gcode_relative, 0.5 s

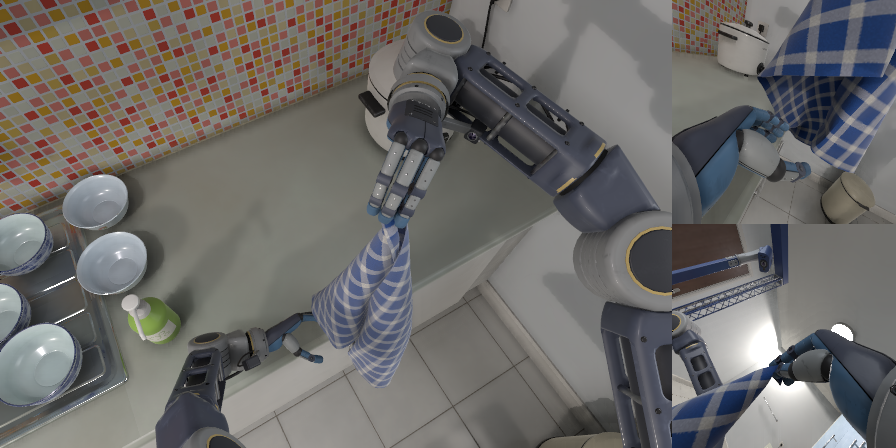R 656 -51 1400, -49 69 -53, -52 26 82, 0, tips 11 38 105, 18 40 105, 3 41 106, -10 39 103. L 688 29 915, -71 -62 -34, -65 76 -2, 52, tips 12 -7 104, 18 -72 105, 4 -72 105, -11 -72 102. Camera 503 102 1759, 42 -23 -88, -49 -87 0

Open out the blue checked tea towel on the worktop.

T2 G91 G1 X-35.0 Y-27.3 Z0.8 A0.0 B0.0 C0.0 S52.8
